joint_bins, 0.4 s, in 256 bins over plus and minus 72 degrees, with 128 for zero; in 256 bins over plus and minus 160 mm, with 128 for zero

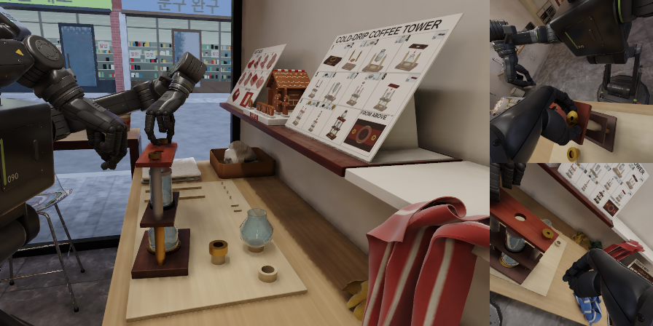R joints 139 51 -96 132 93 -81 72, 367 -140 1094, 0 0 -100, 98 17 0, 0, tips 15 52 119, 24 48 125, 5 39 118, -10 43 56, -22 41 51. L joints 111 41 -82 91 138 -96 -67, 402 132 1090, 0 1 -100, 61 80 1, 27, tips 14 -24 124, 23 -65 125, 5 -66 126, -10 -43 56, -22 -41 51. Torso joints 237. Base. Camera 642 -771 1281, 0 96 -27, 100 1 2

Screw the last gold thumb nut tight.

128 128 128 128 128 128 128 0 128 128 128 128 128 128 128 128 128 128 128 128 128 128 128 144 149 116 161 98 170 214 103 129 130 128 128 121 128 129 120 127 128 130 133 128 129 132 127 128 128 128
